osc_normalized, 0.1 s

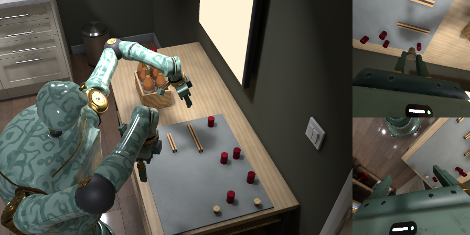R 346 45 1180, 0 0 -100, 0 100 0, 110. L 383 490 1086, 30 17 -94, -50 87 0, 26. Base. Camera 632 -703 2161, -18 70 -69, 97 23 -1

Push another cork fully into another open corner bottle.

[0.000, 0.000, 0.000, 0.000, 0.000, 0.000, -1.00, -0.100, 0.104, 0.029, 0.000, 0.000, 0.000, 0.69, 0.000, 0.000, 0.000]
